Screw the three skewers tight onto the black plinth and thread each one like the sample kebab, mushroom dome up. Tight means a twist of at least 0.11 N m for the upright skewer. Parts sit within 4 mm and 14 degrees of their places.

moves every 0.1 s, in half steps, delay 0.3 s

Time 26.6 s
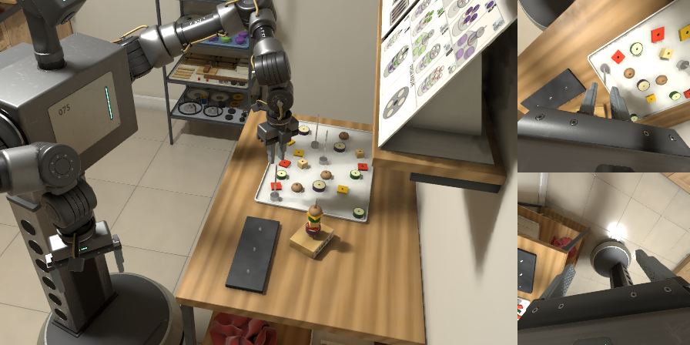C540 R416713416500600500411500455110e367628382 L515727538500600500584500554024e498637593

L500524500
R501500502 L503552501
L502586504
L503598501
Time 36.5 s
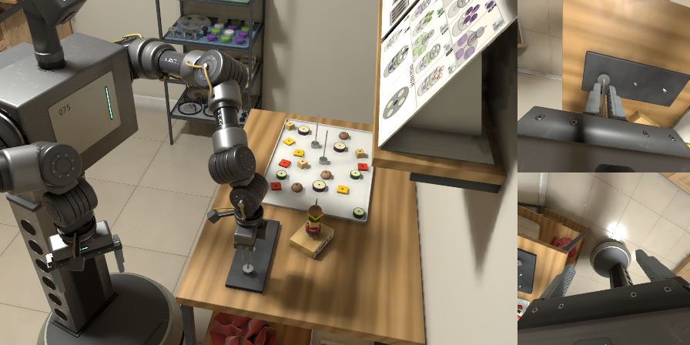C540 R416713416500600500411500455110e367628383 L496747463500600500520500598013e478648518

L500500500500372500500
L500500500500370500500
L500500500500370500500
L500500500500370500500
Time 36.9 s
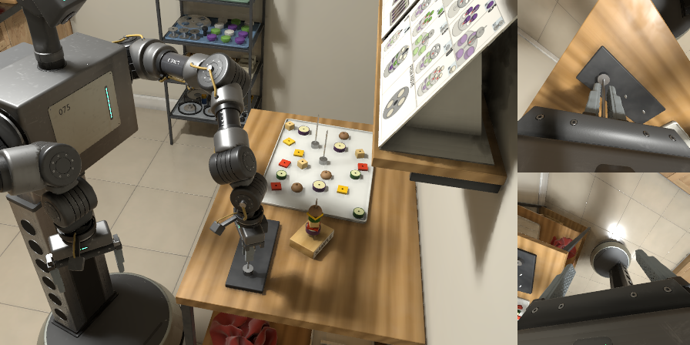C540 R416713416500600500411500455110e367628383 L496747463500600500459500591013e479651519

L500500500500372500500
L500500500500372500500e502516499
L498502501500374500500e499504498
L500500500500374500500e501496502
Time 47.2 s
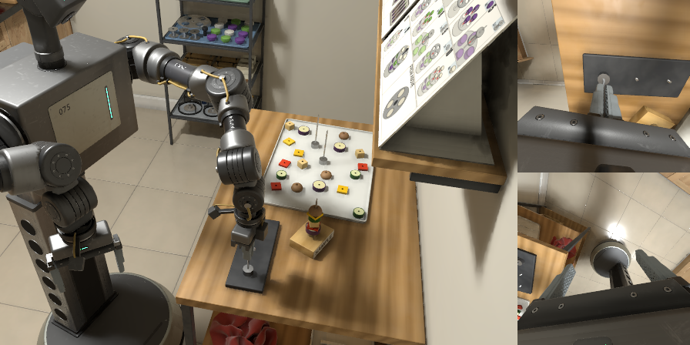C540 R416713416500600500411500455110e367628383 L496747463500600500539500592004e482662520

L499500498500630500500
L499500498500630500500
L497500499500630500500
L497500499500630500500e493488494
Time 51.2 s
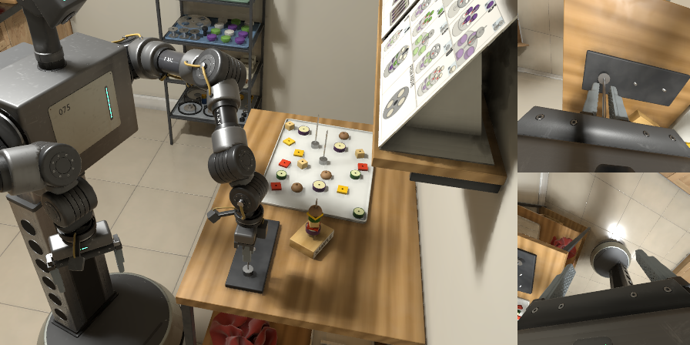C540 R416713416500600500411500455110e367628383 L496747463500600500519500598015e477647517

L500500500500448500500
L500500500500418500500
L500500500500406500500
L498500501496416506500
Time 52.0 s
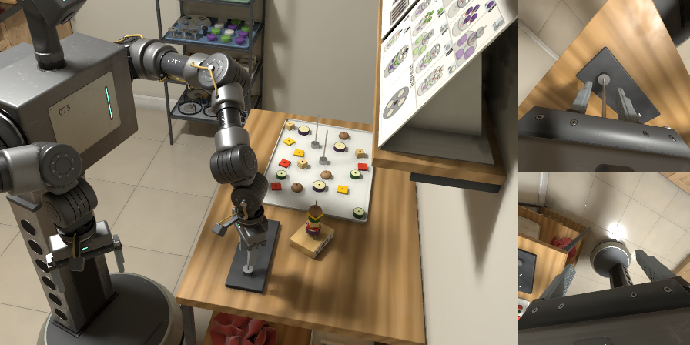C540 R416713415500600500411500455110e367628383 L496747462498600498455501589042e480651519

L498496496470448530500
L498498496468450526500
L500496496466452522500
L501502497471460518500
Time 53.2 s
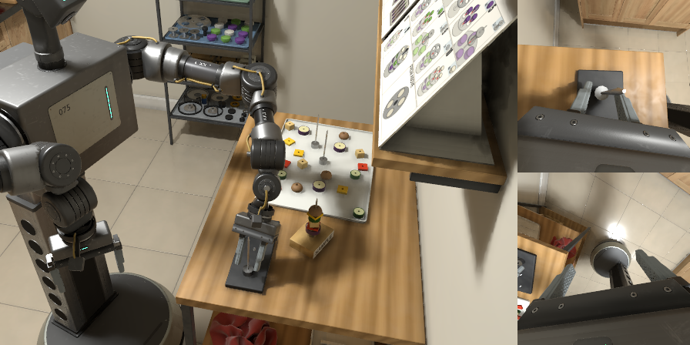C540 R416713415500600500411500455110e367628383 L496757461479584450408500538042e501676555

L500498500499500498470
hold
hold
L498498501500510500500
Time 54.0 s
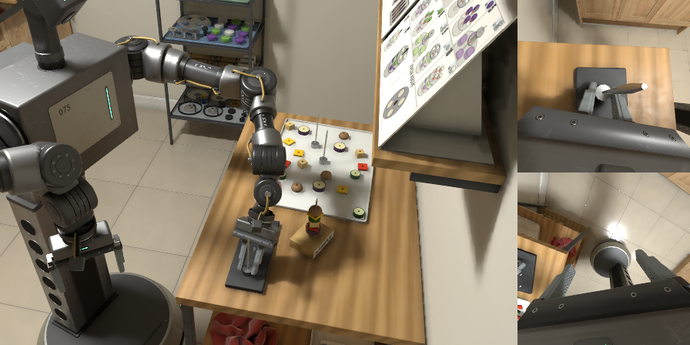C540 R416713416500600500411500455110e367628383 L496760461477584451409500542027e500679554

L496500502500554500500
L498500501500554500500
L499500503500554500500
L499500503499554498500
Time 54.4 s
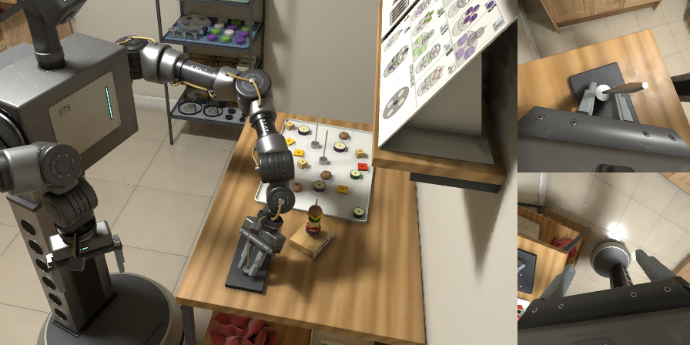C540 R416713416500600500411500455110e367628383 L495760462461584461429500570027e498676545

L499500503499554498500
L498500501501544497500
L500500500
L500500500499508498500
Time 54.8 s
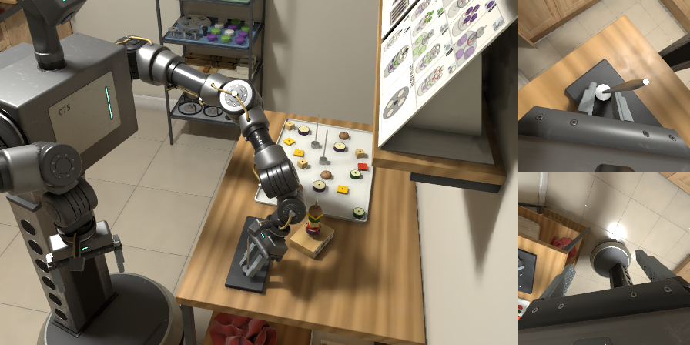C540 R416713416500600500411500455110e367628383 L495760462449583477459500591028e490674530

hold
hold
hold
hold
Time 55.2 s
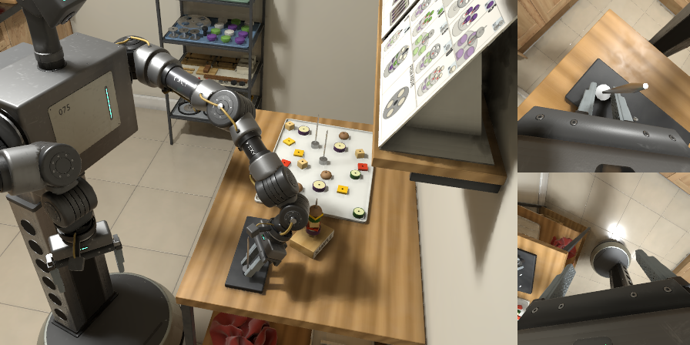C540 R416713416500600500411500455110e367628383 L495760462447584486473500596027e484676521

L500502500
hold
hold
L499502498500500500515
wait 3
L508490503
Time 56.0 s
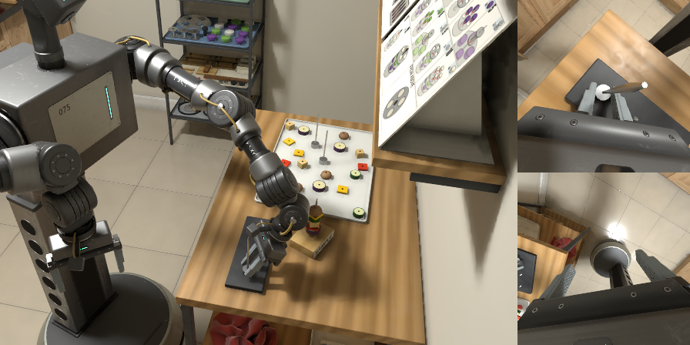C540 R416713416500600500411500455110e367628383 L495760462447584486473500596027e483676521

L521470508
L540448519499496498500
L556432531501490497500
L562424548502480495500
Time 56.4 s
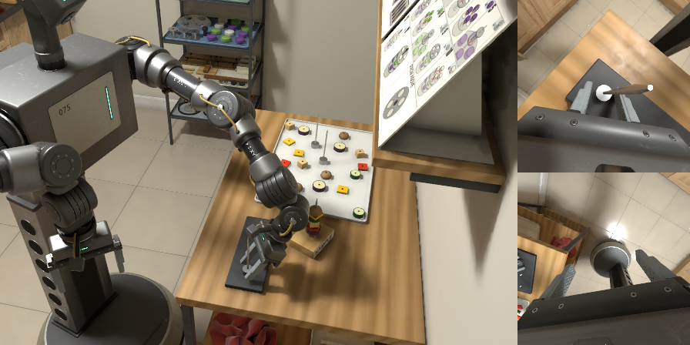C540 R416713416500600500411500455110e367628383 L495760462447584486473500596042e483676521

L554424568503468492500
L544426581505460491482
L540426587506456489500e552428637
L541430589507454490500e539440636
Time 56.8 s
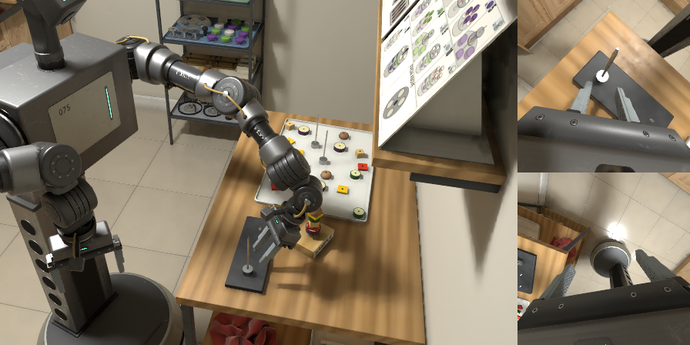C540 R416713415500600500411500455110e367628383 L505748468450585483467500594042e488667527

L543434593508452490500e528450631
L545448596511450490500
L547462602511448490500
L549480610512446492500
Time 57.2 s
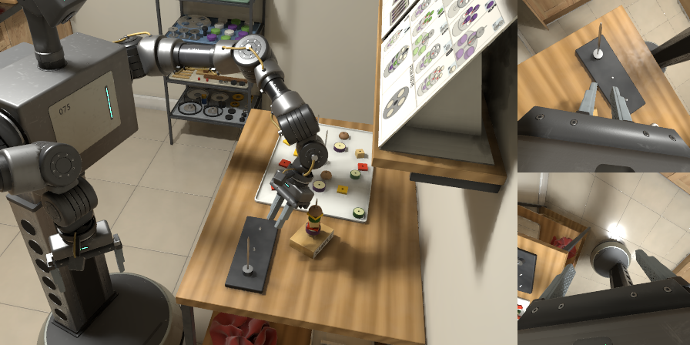C540 R416713416500600500411500455110e367628383 L514734484463589472441501581024e499651553

L550490611513444494500
L550498613515442495500
L551500611515444495500
L550500611515444495500
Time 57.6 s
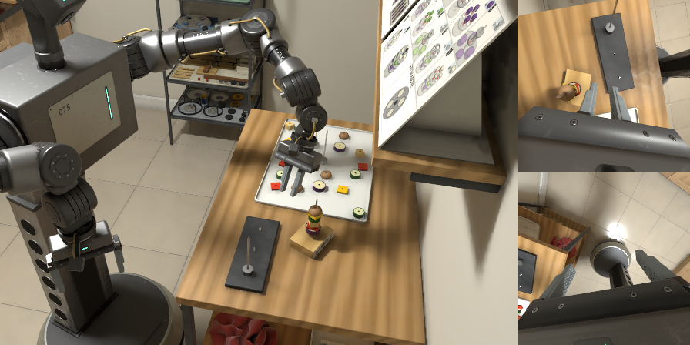C540 R416713416500600500411500455110e367628383 L523726504480593468417500555024e501645577

L549498614516444497500
L547498615517444499500
L548500617516444501500
L549500616516442501500e490494536
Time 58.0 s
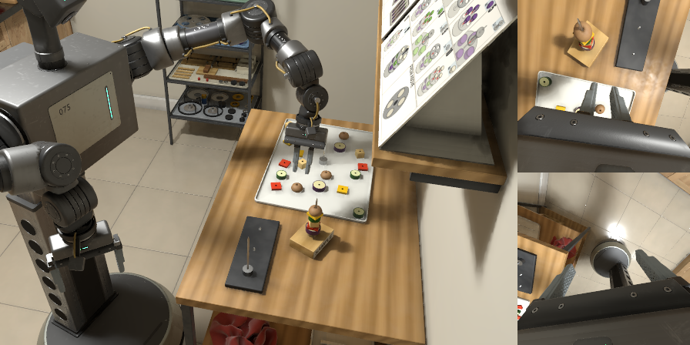C540 R416713416500600500411500455110e367628383 L533725526495596473402500519024e500645594

L547500615517442503500
L544498614516444506500
L544498614514444507500
L544498614514444507500
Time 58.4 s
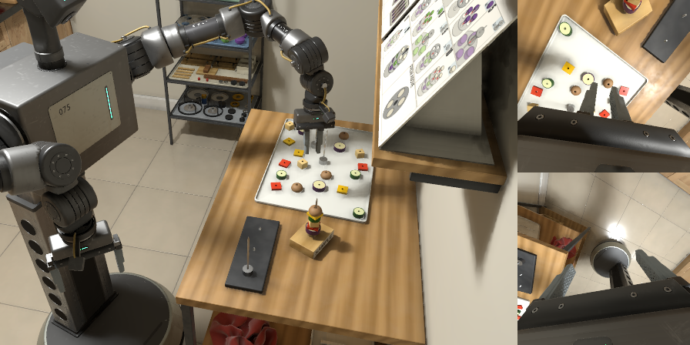C540 R416713416500600500411500455110e367628383 L543725549503598483402500480024e498644604

L542502609515446508500
L535506590512456508500
L524512562507468506500
L513514532503484503500
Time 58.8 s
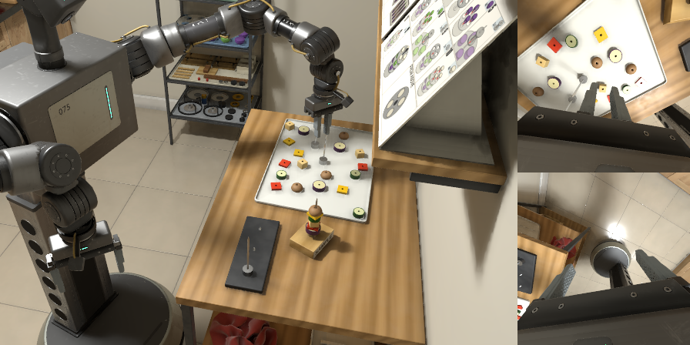C540 R416713416500600500411500455110e367628383 L551725571503600494417499444024e497645607

L505508511503494501500
hold
hold
hold
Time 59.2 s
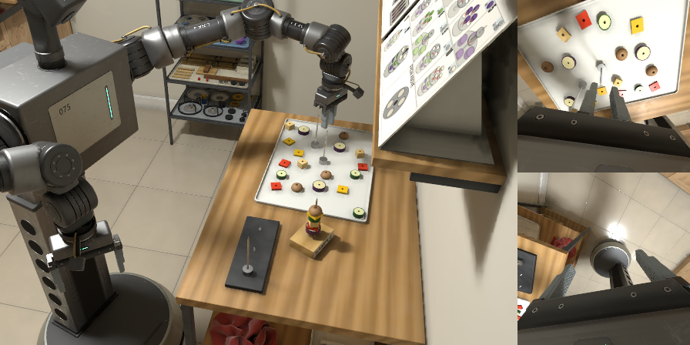C540 R416713416500600500411500455110e367628383 L557727585500600499432499426024e499647603

L503524505
L505552511
L505586511
L504602505
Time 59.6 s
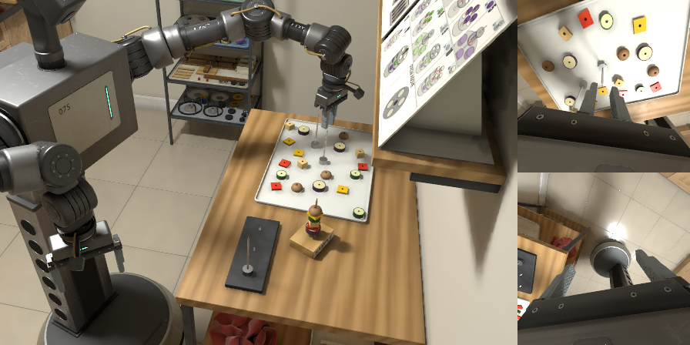C540 R416713416500600500411500455110e367628383 L557727585500600500433500426024e499648603

L502590499
L499562498499500498476
L499530498
hold
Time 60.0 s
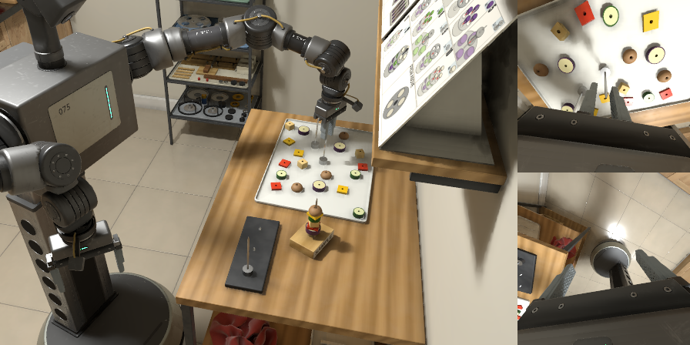C540 R416713416500600500411500455110e367628383 L558741587499600500433500426024e501656603

hold
L500494500
L499474498500498500500
L496452491500490500500
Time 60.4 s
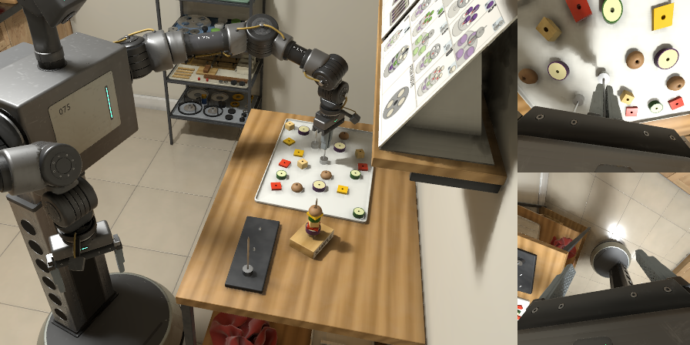C540 R416713416500600500411500455110e367628383 L558750586500600500433500426004e501661603

L481446465500466500500
L466454436500440500500
L452470412500416500500e498482496
L448484398500404500500e503490483
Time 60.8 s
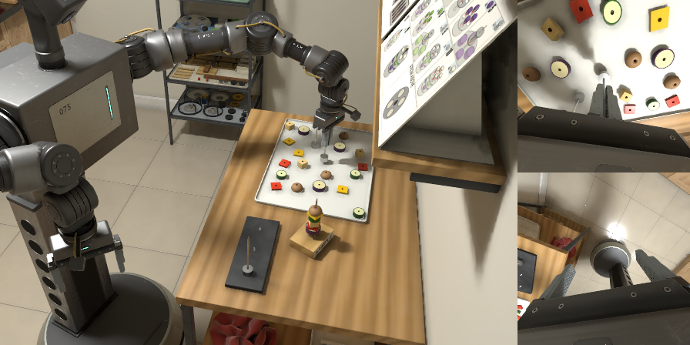C540 R416713416500600500411500455110e367628383 L558746586500600500434500425004e501658604

L445494391499398503500e505486469
L445496391498396501500e506480460
L443494392498396501500e506476451
L442492390500394500500e504474443
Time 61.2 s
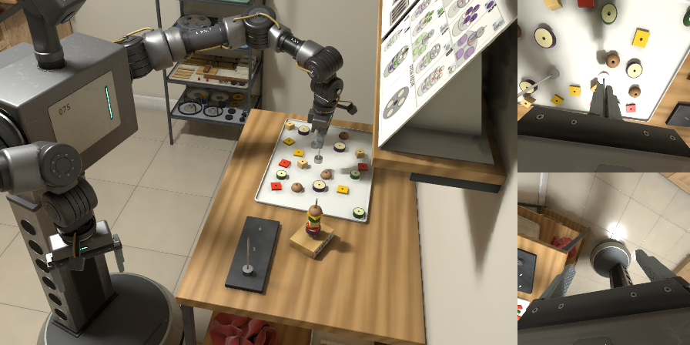C540 R416713416500600500411500455110e367628383 L549739571501600500479501402004e500655604

L442494390498392501500e506482433
L442494390498392501500e505486429
L442494390498392501500e502486424
L442494390501392502500e501492416
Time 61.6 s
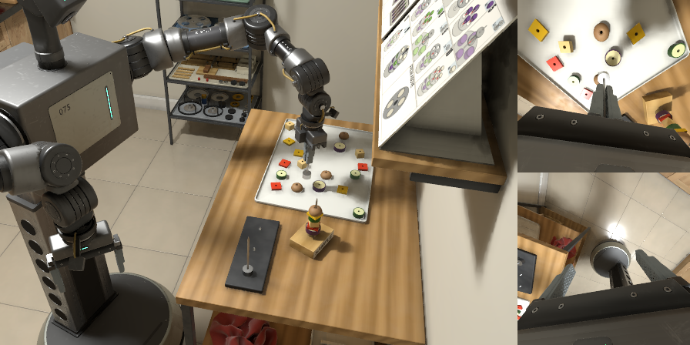C540 R416713416500600500411500455110e367628383 L538738549501600500548500412004e502651594

L444494389501392502500e496492411
L442494390498392501500e494496410
L441494388498392501500e487492407
L442494390498394501500e483494406
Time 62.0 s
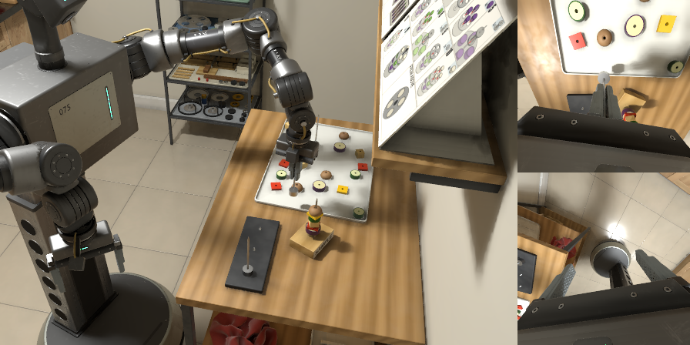C540 R416713416500600500411500455110e367628383 L527737527501600500594500466004e502648580

L444494389500392500500e475492399
L446494393500394500500e472500403
L448496403500406500500e473508413
L456496419500422500500
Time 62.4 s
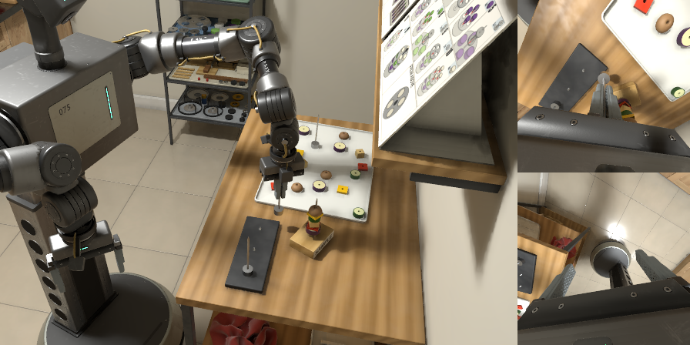C540 R416713416500600500411500455110e367628383 L516736506500600500593500537004e500647561

L469498442499442498500
L482498462499460498500
L492500482498480501500
L497498495498492501500
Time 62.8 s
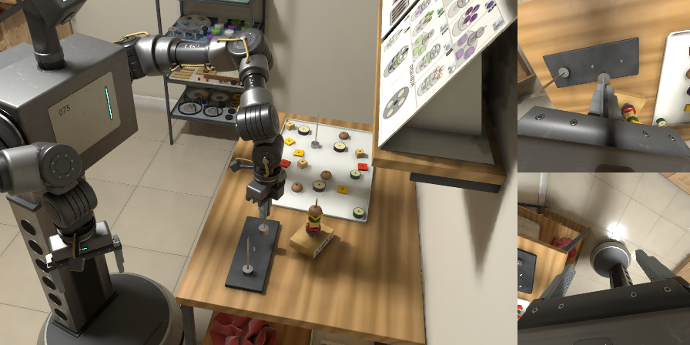C540 R416713415500600500411500455110e367628383 L506735486500600501552500585004e494648544

hold
hold
hold
L500504500
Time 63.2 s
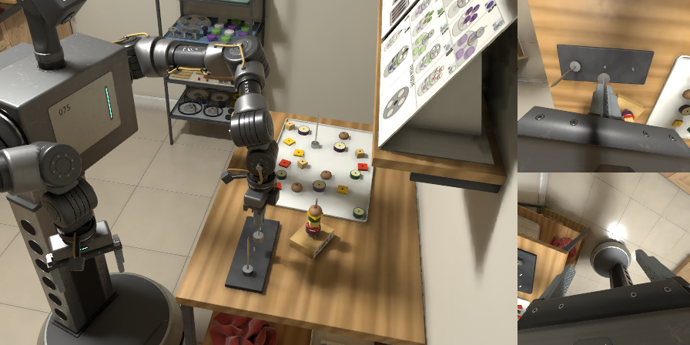C540 R416713416500600500411500455110e367628383 L503735481500600500535500594004e493649539

L500506500
L500508500
hold
L499502503
